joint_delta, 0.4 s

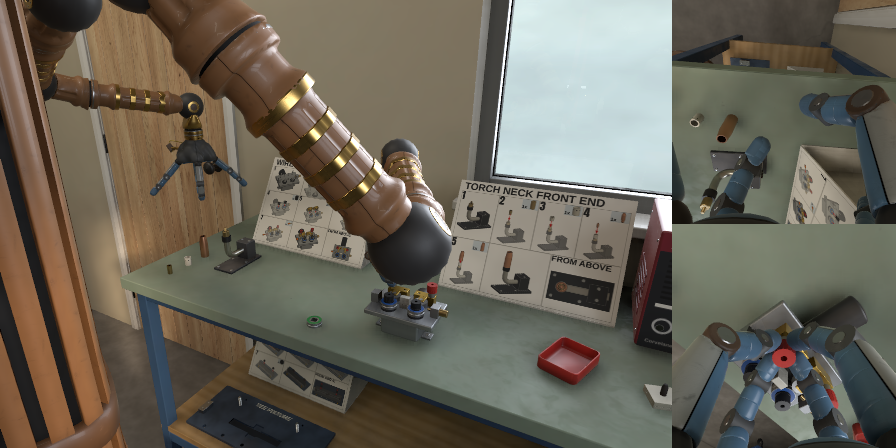R joints 44 41 -88 99 41 -98 109, 603 -110 109, -1 0 -100, 52 -86 -1, 16, tips 0 -18 178, 18 0 179, 0 18 179, -18 0 178. L joints 101 70 -106 102 67 -79 -103, 451 655 168, 0 0 -100, 32 95 0, 50, tips 0 35 179, 146 0 157, 0 -35 179, -146 0 158. Torso joints 581. Base. Camera -91 -793 606, 57 74 -35, 79 -61 -1

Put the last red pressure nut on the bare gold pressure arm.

R493442558501441463734493t500499500i501500500m500500501r500500501 L500500500499499500500499t500500499i499500500m500500501r500500500 B500500500
